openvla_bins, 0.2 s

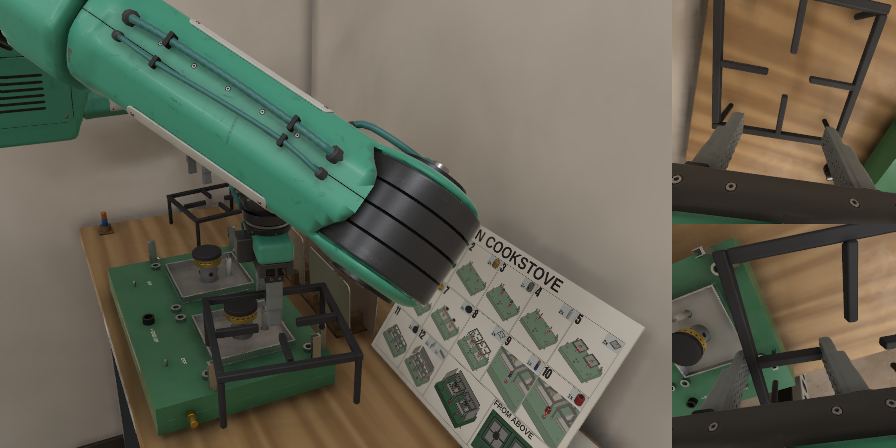R -97 113 915, -4 91 42, 28 42 -86, 67. L -336 -124 1559, -3 91 42, 58 36 -73, 76. Base. Camera 717, 3 -91 -42

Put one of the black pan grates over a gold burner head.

118 119 147 128 124 126 132 128 128 128 128 128 128 175 128 128 128
